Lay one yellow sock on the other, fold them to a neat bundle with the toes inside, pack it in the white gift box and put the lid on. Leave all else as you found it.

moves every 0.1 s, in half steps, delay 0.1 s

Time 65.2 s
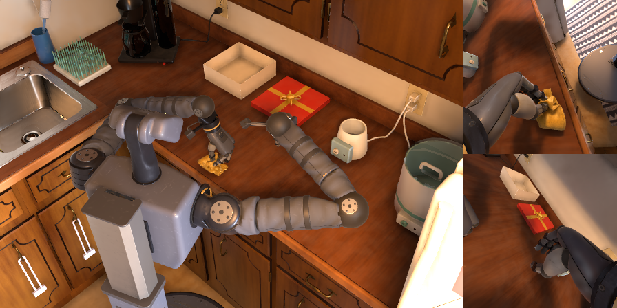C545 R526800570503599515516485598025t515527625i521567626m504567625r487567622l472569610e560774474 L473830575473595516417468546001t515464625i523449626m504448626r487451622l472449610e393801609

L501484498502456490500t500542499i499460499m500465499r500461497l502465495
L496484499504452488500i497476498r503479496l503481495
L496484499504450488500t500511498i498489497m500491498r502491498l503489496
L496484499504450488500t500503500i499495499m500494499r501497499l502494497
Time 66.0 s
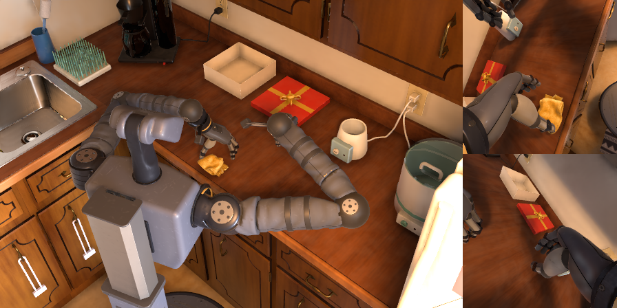C545 R526801570503599515516485597025t515527625i521567626m504567625r487567622l472569610e560774474 L474822575482598504403483480090t515506625i521401626m504401625r487400621l473403606e389796611

L482498509504448488500
L480500508504448488500
L480502508504450488500e533468494
L480504508502452490500e531444494
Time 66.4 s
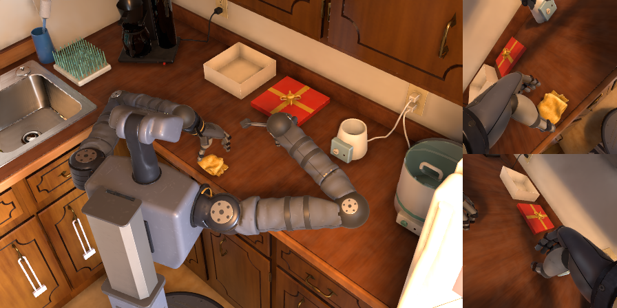C545 R526800570503599515516485598025t515527625i521567626m504567625r487567622l472569610e560774474 L471821577490599501415492448090t515506625i521401626m504401625r487400621l473403606e388795611

L480502508502454490500e529430493
L481502506502458490500e530434492
L487502505503466492500e537446489
L491502503501476496500e538454487
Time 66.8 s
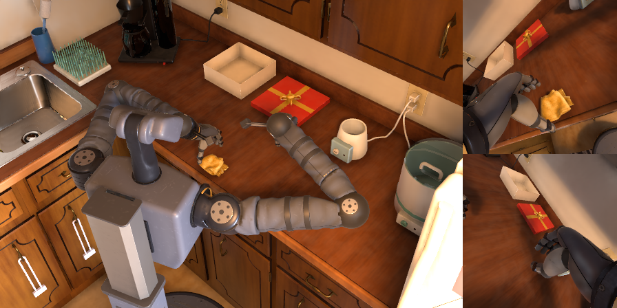C545 R526801570503599515516485598025t515527625i521567626m504567625r487567622l472569610e560774474 L467822579499600501441500419090t515506625i521401626m504401625r487400621l473403606e387782611

hold
L496502499500498500500
hold
hold
L502526497t500497500i500503500m500503500r500503500l499500500
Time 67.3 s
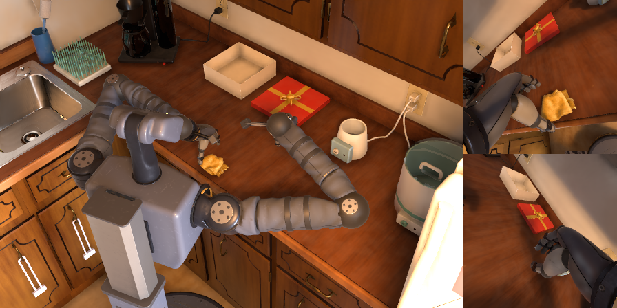C545 R526800570503599515516485597025t515527625i521567626m504567625r487567622l472569610e560774474 L467822580501600502451502413090t515506625i521401626m504401625r487400621l473403606e388776610

L507550497t500496501i500501500m500502500
L504568498t500498500i500502500m500503500
L501576498t500496500i500502500
L498564499t500489501i500506501m500503500e539530493
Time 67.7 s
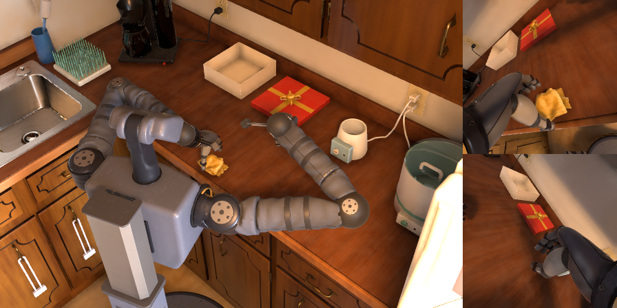C545 R526800570503599515516485597025t515527625i521567626m504567625r487567622l472569610e560774474 L468831579500600502450502413085t515503625i521403626m504403625r487403621l472405607e390782610

L496544499t500500499i501500500m500501500l500498499
L496522499t500504499i500499499m500499500
L494514498t500506499m500499500
Lt500507499
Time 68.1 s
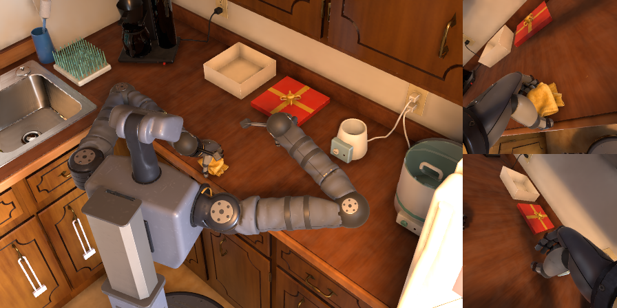C545 R526800570503599515516485597025t515527625i521567626m504567625r487567622l472569610e560774474 L469840579501600502450502413077t515497625i521405626m504405625r487403621l473405607e391786611

Lt501507499i500499500
Lt501508499
Lt501500499i500505500m500504500r500504500l500504501
Lt500490500i500513500m500512500r500512500l500512502
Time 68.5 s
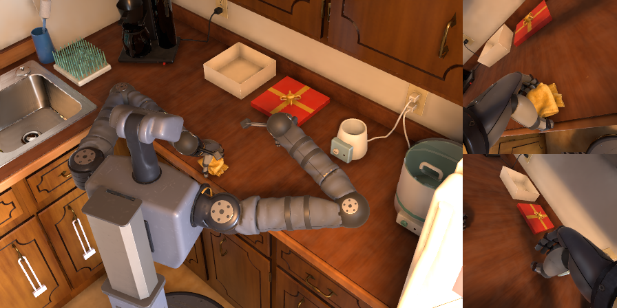C545 R526801570503599515516485598025t515527625i521567626m504567625r487567622l472569610e560774474 L469840580500600501451501413080t515499625i521404625m504404625r487403621l473405607e390786611

Lt500488500i500513500m500512500r500513500l500513502
Lt500486500i500513500m500512500r500512500l499511500
Lt500487500i500512500m500512500r500512500l499510500
Lt501487500i500512500m500512500r500512500l500511500
